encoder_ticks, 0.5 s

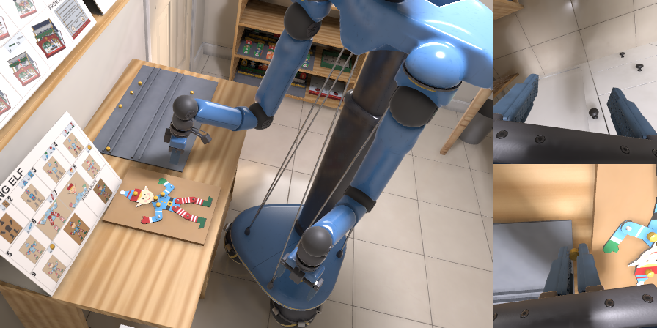R joints 5 8 113 -2 -113 32, 487 -259 64, 13 -4 -99, 61 79 5, 13. L joints 15 -1 117 0 -114 0, 407 303 28, 3 1 -100, -26 97 0, 94. Torso joints 654. Base. Camera 964 578 1120, -47 -49 -74, -80 58 13
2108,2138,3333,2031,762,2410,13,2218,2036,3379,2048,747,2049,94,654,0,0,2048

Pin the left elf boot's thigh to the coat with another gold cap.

1954,2282,3128,2043,760,2571,0,2218,2036,3380,2048,747,2049,94,654,0,0,2048
